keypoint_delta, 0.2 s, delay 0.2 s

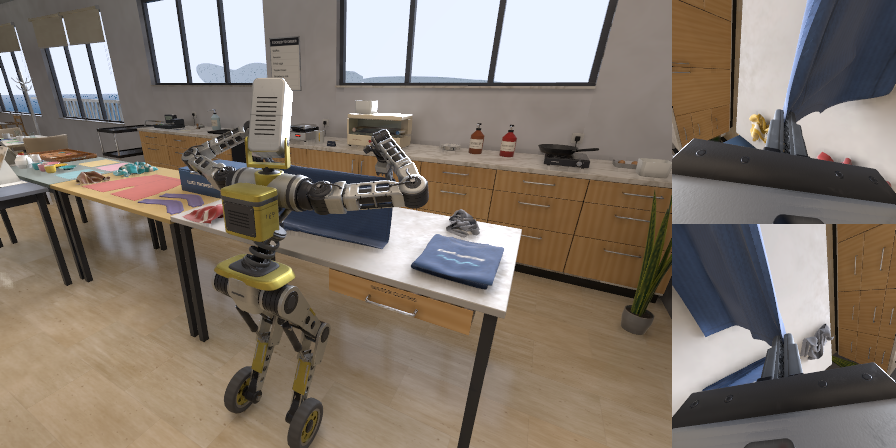R 224 348 1372, 28 83 49, 41 -56 72, 3. L -323 348 1686, 28 83 49, -41 56 -71, 4. Base. Camera 1448, 0 37 93, 100 -1 0

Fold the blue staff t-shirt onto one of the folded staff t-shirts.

R526529547490511480487520475 L525529547490510480488519476 B500500500
